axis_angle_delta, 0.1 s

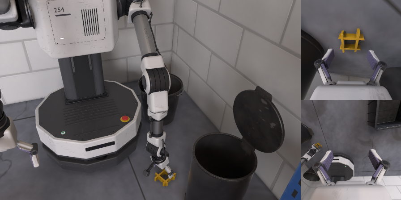R 679 -249 619, 0 0 -100, 0 -100 0, 96. L 410 273 76, -11 25 -96, -91 -41 0, 90. Camera 1146 -89 1101, -75 29 -59, 35 94 1

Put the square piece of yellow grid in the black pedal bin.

right position: 0.0 0.0 0.0
left position: 0.1 1.0 -2.8; rotation: -0.02 -0.92 -0.40 0.2
